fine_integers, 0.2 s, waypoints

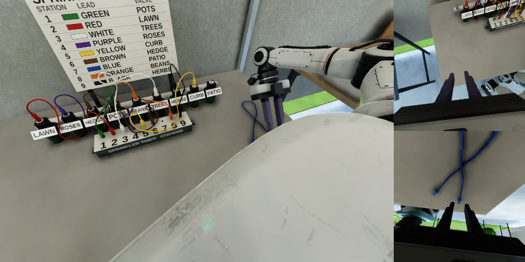R 224 -521 51, -64 29 -71, -40 -91 0, 32. L 429 366 269, 31 -15 -94, -44 -90 0, 32. Base. Head -41 50. Camera 128 -51 494, 48 -43 -76, -66 -75 0
22442,-52113,5087,-27103,5693,11038,3219,42852,36597,26949,29451,-6798,5162,3164,0,0,0,-7220,8702

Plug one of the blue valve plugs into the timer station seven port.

22456,-52106,4678,-27110,5605,11234,3219,42847,36596,26969,29450,-6798,5165,3164,-1,-1,-1,-7202,8701
